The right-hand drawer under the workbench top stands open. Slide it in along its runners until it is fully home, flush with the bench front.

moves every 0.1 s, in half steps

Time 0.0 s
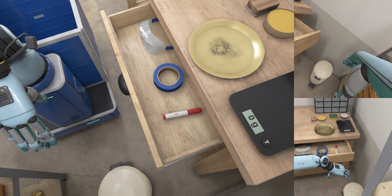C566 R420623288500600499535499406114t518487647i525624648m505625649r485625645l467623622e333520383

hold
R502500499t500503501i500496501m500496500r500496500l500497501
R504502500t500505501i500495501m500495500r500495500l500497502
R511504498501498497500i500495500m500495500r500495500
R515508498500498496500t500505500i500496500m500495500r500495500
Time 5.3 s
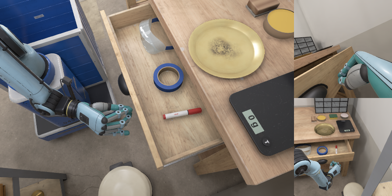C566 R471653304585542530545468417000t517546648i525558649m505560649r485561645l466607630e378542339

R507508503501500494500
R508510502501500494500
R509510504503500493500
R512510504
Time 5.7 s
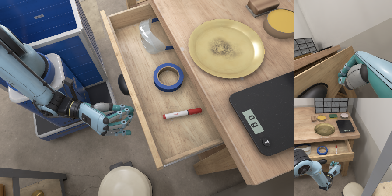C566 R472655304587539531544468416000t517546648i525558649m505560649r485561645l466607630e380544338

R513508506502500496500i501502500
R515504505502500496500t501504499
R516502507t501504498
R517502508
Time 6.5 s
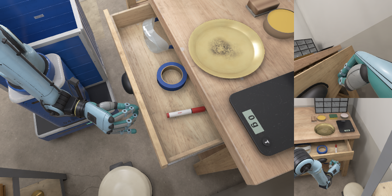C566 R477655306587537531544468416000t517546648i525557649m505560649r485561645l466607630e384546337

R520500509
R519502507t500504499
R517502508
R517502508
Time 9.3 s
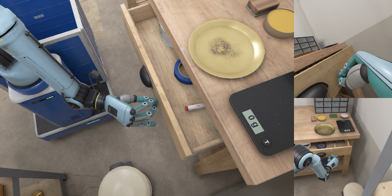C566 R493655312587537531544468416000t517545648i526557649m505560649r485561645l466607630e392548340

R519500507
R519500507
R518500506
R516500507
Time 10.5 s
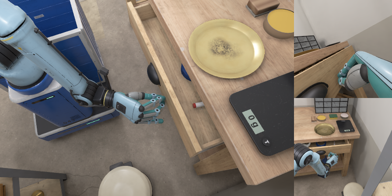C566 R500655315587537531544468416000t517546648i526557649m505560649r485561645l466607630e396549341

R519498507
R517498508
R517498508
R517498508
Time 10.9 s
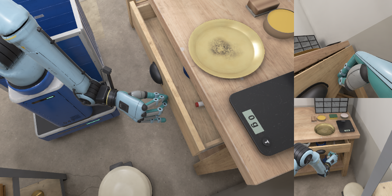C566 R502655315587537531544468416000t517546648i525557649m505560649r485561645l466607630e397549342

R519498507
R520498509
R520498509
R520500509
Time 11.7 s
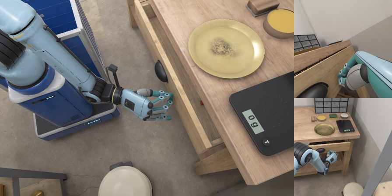C566 R507655317587537531544468416000t516545647i526557648m505560649r485561645l466607630e400550342

R520498509i501505501
R520498509i501505501
R520498509i501505501
R519496507i500504501
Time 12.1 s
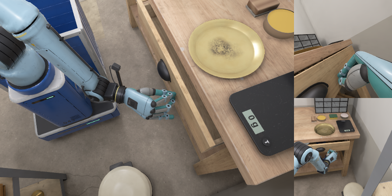C566 R510655318587537531544468416000t516546647i526557649m505560649r485561645l466607630e401551343

R519496507
R519498507
R520498509i501505501
R520498509i501505501
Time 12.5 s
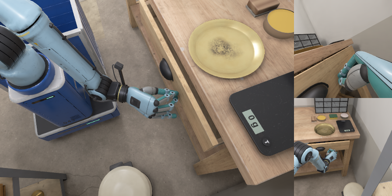C566 R512655319587537531544468416000t516545647i525557648m505560649r485561645l466607630e402551343

R520498509i501505501
R519498507i501505501
R519498507i501504501
R519498507
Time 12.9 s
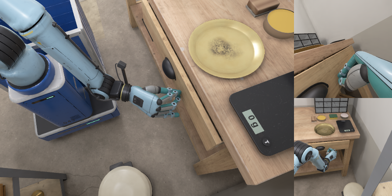C566 R514655320587537531544468416000t516545647i525557648m505560649r485561645l466607630e403551344

R519498507
R520498509
R518498510i501505501
R518498510i501505501
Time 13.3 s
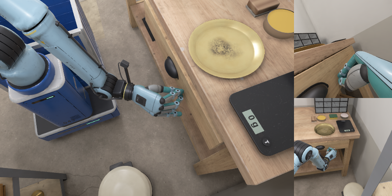C566 R517655321587537531544468416000t516546647i525557649m505560649r485561645l466607630e405552344

R518498510i501505501
R520498509i501504501
R520498509t501504499
R519498507
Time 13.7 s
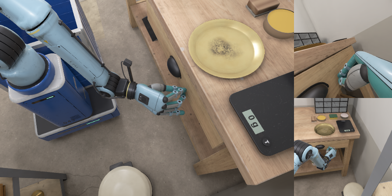C566 R519655322587537531544468416000t516546647i526557649m505560649r485561645l466607630e406552345

R519498507
R518498510
R520498509
R520498509
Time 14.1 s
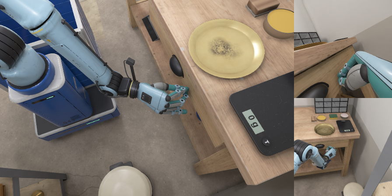C566 R521655323587537531544468416000t516546647i526557649m505560649r485561645l466607630e407553345

R520498509t501503499
R519498507
R519498507
R519498507i500504500
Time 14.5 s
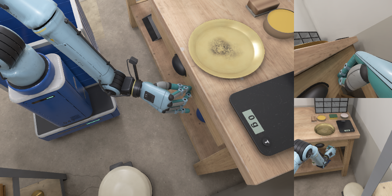C566 R524655324587537531544468416000t516546647i526557648m505560649r485561645l466607630e408553345

R519498507
R519498507
R519500507
R519500507i501505501
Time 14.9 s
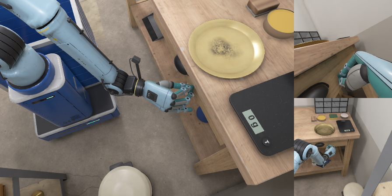C566 R526655324587537531544468416000t516546647i525557648m505560649r485561645l466607630e410554346

R519500507i501505501
R519500507i501505501
R520500509i501505501
R520498509i501505501
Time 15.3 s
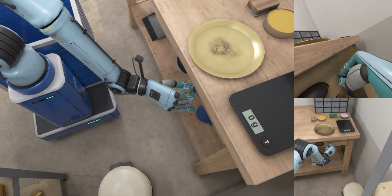C566 R529655325587537531544468416000t516546647i525557649m505560649r485561645l466607630e411554346

R519498507i501505501
R516498507i501504500
R512500504i500504500
Ri500504500
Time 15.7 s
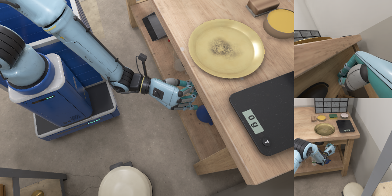C566 R531655326587537531544468416000t516546647i525558649m505560649r485561645l466607630e412555347

Ri500504500
Ri501504500
Ri501503500
Ri501503500
hold
Rt501499501i501510503m500504501r499504501l501502499
R497500499t500477504i502530505m499520504r498521504l501505498
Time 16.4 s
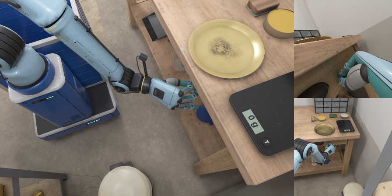C566 R531655326587537531544468416000t516546647i526559649m505560649r485562645l467607630e413555347

R496500498t499454503i501556502m499552503r498545503l500511495
R496498498t501447498i501559498m500552500r499549500l501509496
R495496496t502462495i501549495m501535497r499538496l500509496
R492496495i499531492m501517496r501519497l500507497
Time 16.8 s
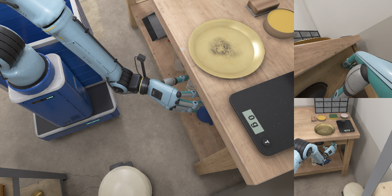C566 R530655326588537531543468416105t517492648i526613652m505616652r483615647l467619625e412555347

R483498492t501494499i498525491m500509498r502509498
R475498490t500499500i499512496r502505499
R471496487i501500500
R468496487i501492503
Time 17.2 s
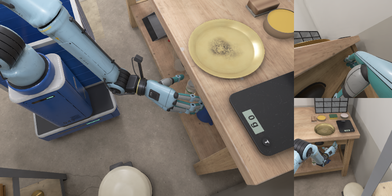C566 R527655325587537531544468416114t518486647i525631646m505625650r485625645l467621623e410554346

R465498486t500501500
R464498487i500497501
R461496487
R460494485
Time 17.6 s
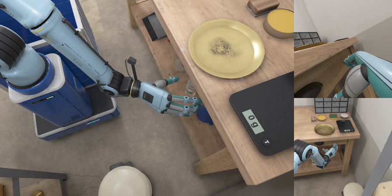C566 R522654323587537531544468416114t518487647i525625648m505625650r485626645l467621623e407552345

R457494484
R457494484
R454496484
R454496484
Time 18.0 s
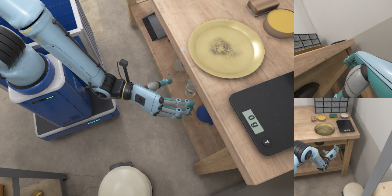C566 R515653320587537531544468416114t518487647i525624648m505625650r485626645l467621623e403550344

R453496485
R455494485
R455496485
R457494484
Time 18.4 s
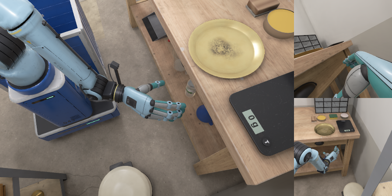C566 R508653318587537531544468416114t518487647i525624648m505625650r485626645l467621623e398549343

R457496484
R458496486
R460496485
R462496488
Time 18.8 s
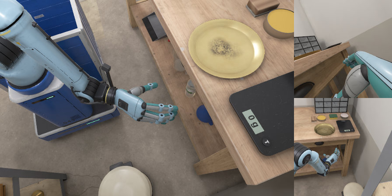C566 R501652316587537531544468416114t518487647i525624648m505625650r485626645l467621623e395547343

R465496486
R467496488
R471496487
R472498489
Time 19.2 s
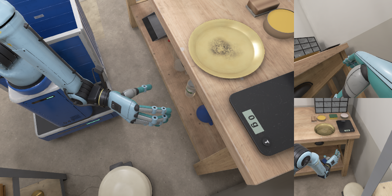C566 R496651313587537531544468416114t518487647i525624648m505625650r485626645l467621623e391546342

R476498491
R480498494
R484498493
R488498496
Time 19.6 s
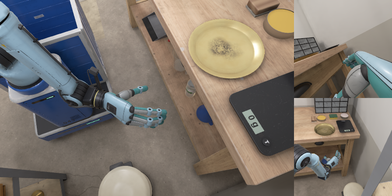C566 R493651312587537531544468416114t518487647i525624648m505625650r485626645l467621623e389545342

R492500495
hold
hold
hold
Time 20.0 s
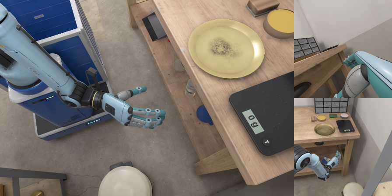C566 R492651312587537531544468416114t518487647i525624648m505625650r485626645l467621623e389545341

hold
hold
hold
hold
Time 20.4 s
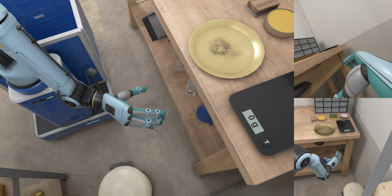C566 R492651312587537531544468416114t518487647i525624648m505625650r485626645l467621623e389545341

hold
hold
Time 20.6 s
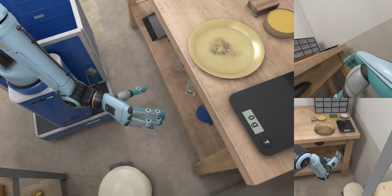C566 R492651312587537531544468416114t518487647i525624648m505625650r485626645l467621623e389545341

hold
hold
hold
hold
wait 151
done
